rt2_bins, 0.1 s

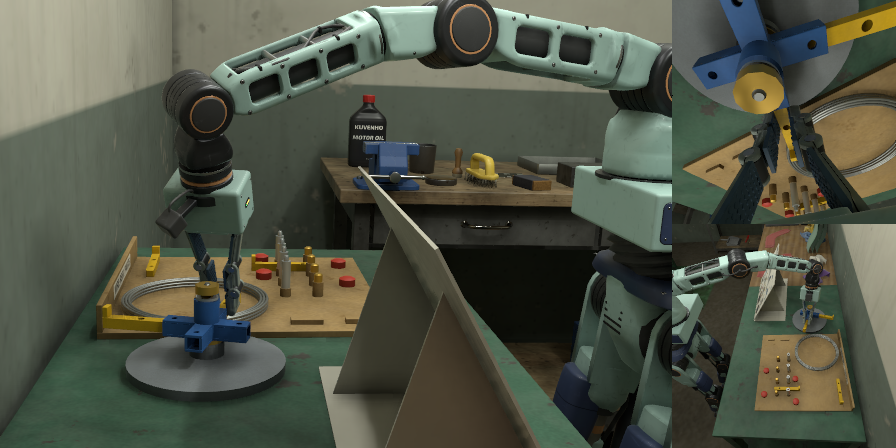R 667 114 925, -10 -34 -93, 96 -27 0, 13. Base. Camera 640 1147 1249, -12 -97 -21, -99 11 4

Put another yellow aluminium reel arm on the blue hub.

0 131 127 128 128 127 141 243 128 128 128
